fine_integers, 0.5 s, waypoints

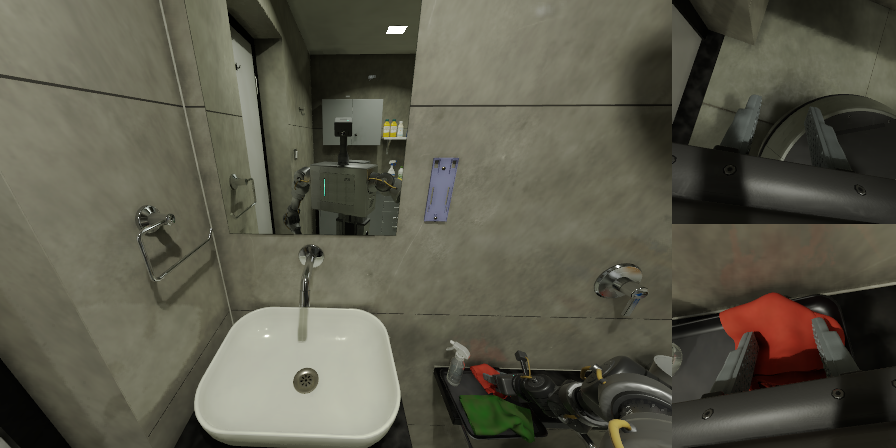R 397 -781 642, 66 -26 -70, -37 -93 0, 54. L 248 195 498, 50 -18 -85, -34 -94 0, 44. Base. Head -24 22. Camera 135 -38 1452, 85 -38 -37, -41 -91 0
39738,-78051,64218,27216,-5177,11350,5409,24825,19489,49763,28896,-5053,8232,4407,0,0,0,-4181,3832

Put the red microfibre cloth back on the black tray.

36997,-76833,70218,27225,-5171,11399,6014,24833,19485,49683,28805,-5123,8403,4407,11,-5,-6,-4177,3834
